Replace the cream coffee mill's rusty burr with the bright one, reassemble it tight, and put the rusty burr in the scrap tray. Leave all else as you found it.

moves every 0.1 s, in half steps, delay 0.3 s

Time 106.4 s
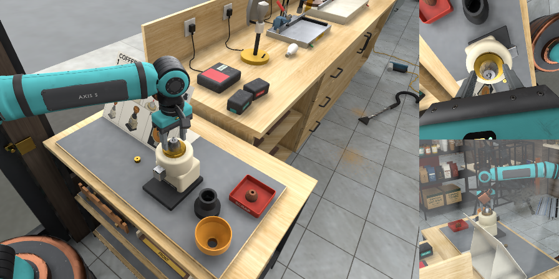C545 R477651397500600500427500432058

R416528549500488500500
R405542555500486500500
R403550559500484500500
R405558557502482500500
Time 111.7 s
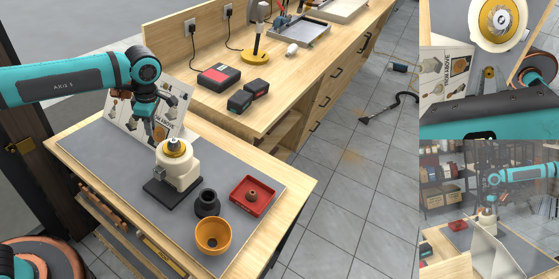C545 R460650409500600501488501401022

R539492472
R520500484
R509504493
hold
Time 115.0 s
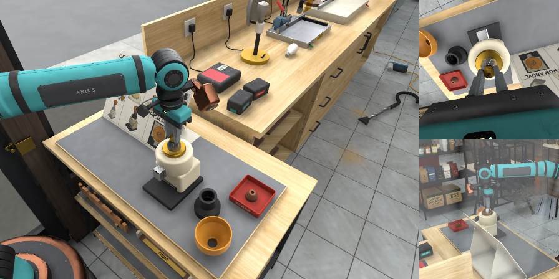C545 R477647398500600500430500572022

R496500500500628500500
R496500500500628500500
R496500498500630500500
R496500498500630500500
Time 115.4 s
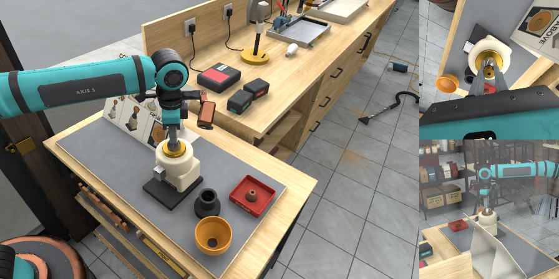C545 R477647398500600500501500600022

R496500500500628500500
R496500500500628500500
R496500500500628500500
R498500500500628500500
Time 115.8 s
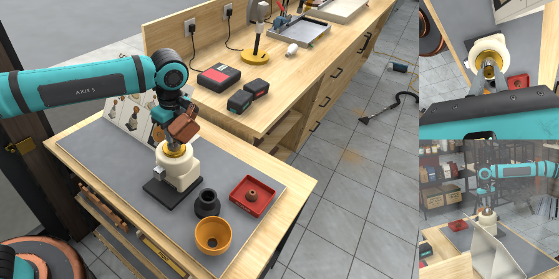C545 R477647398500600500572500569022

R498500500500628500500
R498500500500628500500
R498500500500622500500
R496500500500586500500
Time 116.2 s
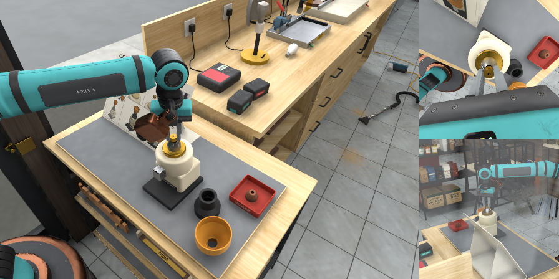C545 R477647398500600500600500498022

hold
hold
hold
hold
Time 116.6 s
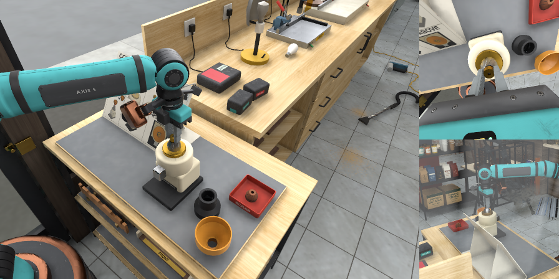C545 R477648398500600500575500433022

R496496500
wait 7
R496498500500492500515
R496500500500478500508
R496500500500440500500
R498498498500402500500
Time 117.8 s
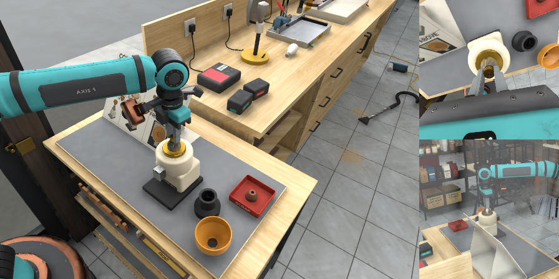C545 R477648398500600500571500430022

R498496498500376500500
R498496498500368500500
R498496500500366500500
R498496500500366500500
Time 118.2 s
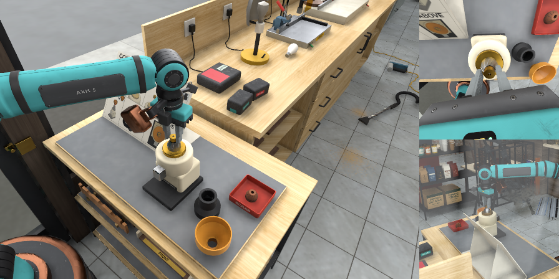C545 R477648398500600500593500464030

R496498500500364500500
R496498500500364498500
R496498498500364498500
R496496498500366498500
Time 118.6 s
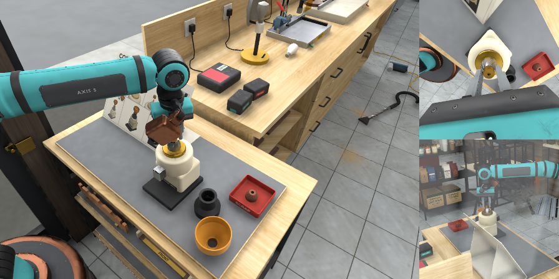C545 R477648398499600500590500544030

R498496498500366500500
R498496500500366500500
R498496500500364500500
R496496500502364500500
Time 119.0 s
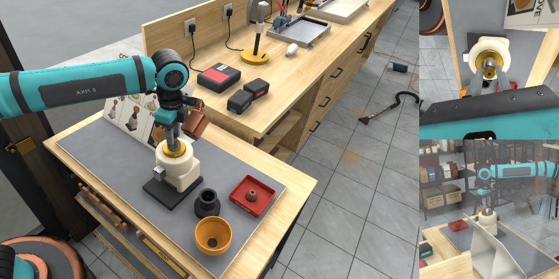C545 R477648398500600500528500596030

R496496498502364500500
R496498498502366500500
R498498500500366500500
R498498500500366500500
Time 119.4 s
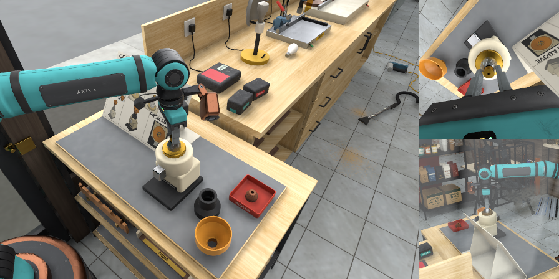C545 R477648398500600500447500585030

R498496500500364500500
R498496498502364500500
R496496498502366500500
R496498498500366500500
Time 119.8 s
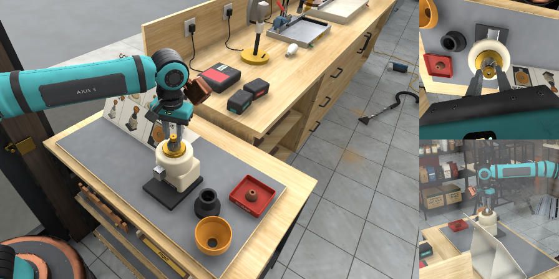C545 R477648398500600499402500518030

R496498500500366500500
R498496500500364500500
R498496500500364502500
R498496500500372502500
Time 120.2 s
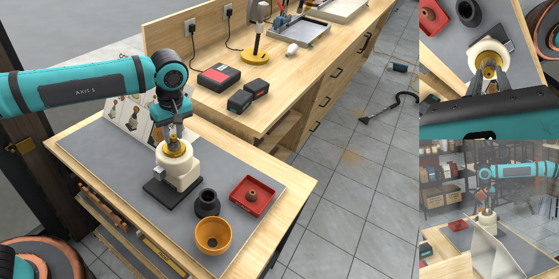C545 R477648397501600500421500439030

R498498500500412500500
R498498500500456500500
hold
hold
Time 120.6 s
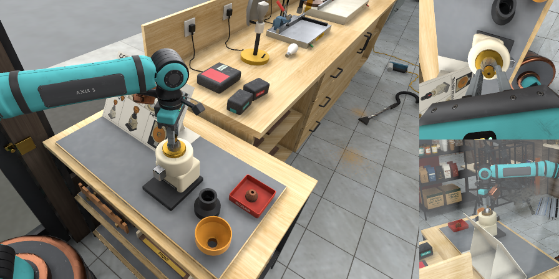C545 R477648398500600500489500401030

hold
R496496498500508500482
R496496498500522500500
R496496500500560500500
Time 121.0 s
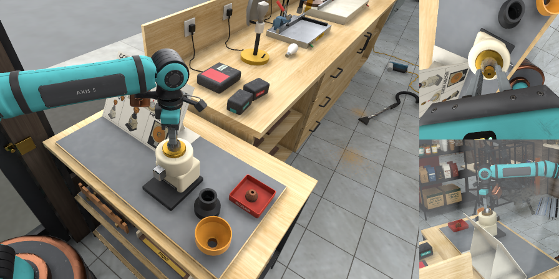C545 R477648398500600500500500400030

R496496500500598500500
R496496500500624500500
R496496500500634500500
R496496500500636500500
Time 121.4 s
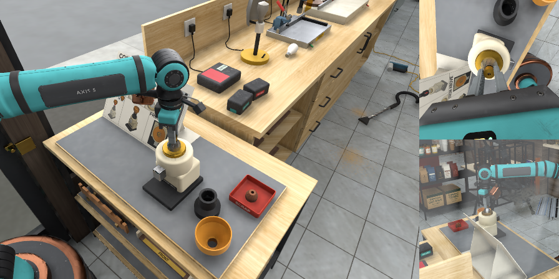C545 R477648398500600500478500402022

R496496500500636500500
R496496498500634500500
R496496498500634500500
R496496500500634500500
